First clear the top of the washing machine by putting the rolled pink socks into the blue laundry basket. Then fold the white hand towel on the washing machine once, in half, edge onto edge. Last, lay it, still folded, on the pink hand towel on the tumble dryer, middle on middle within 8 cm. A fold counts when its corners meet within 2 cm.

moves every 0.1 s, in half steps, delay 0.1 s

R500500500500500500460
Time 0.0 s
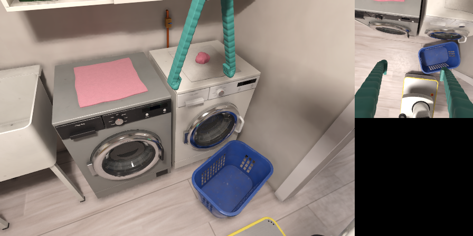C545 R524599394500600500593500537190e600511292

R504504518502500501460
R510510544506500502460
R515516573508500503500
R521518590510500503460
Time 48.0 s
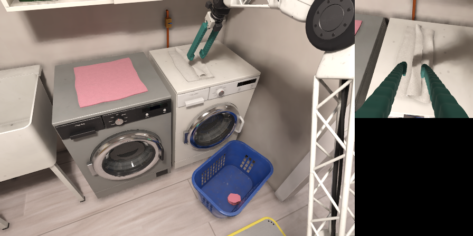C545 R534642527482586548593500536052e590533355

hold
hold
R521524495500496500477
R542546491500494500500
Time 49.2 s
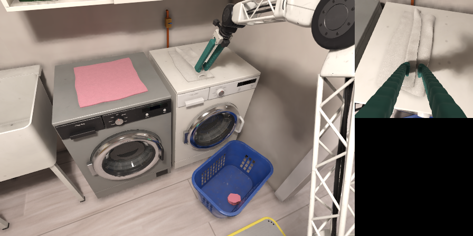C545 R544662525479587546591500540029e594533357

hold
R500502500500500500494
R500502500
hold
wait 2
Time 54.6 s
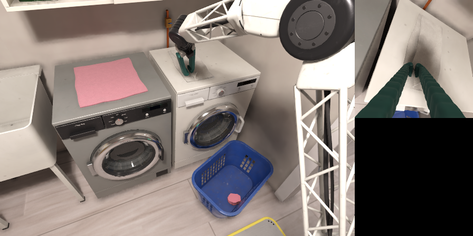C545 R522658512513578561583458537019e571532344

R496468482
R497458478499502502536
R498454489496502509500
R501462508490502517500
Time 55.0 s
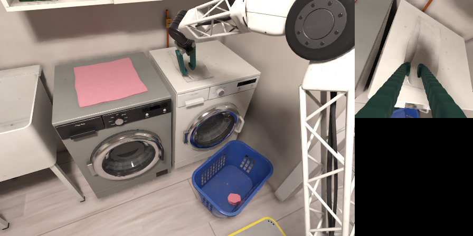C545 R521652508512579560583459537033e573529340

R503468530485504527500
R502476541483504533500
R504482548482504534500
R503482547485504534500
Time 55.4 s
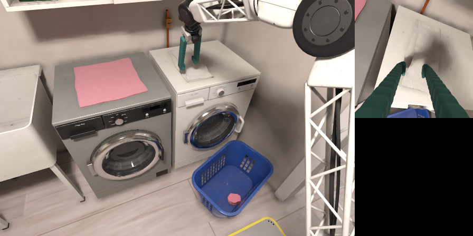C545 R521646514499586552591479537060e579531348

R502488541487504528500
R501486533492502521500
R500494520496500512500
R501498506501500506500
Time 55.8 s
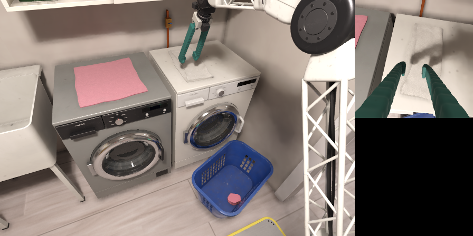C545 R522643523484589543593499536060e583535357

hold
hold
R500500500500500500500
hold
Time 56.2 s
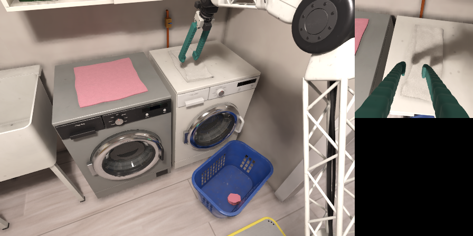C545 R522643522483588544593500536060e584535356

hold
R504500498500490497518
R509502494498480493500
R513506492497472490500
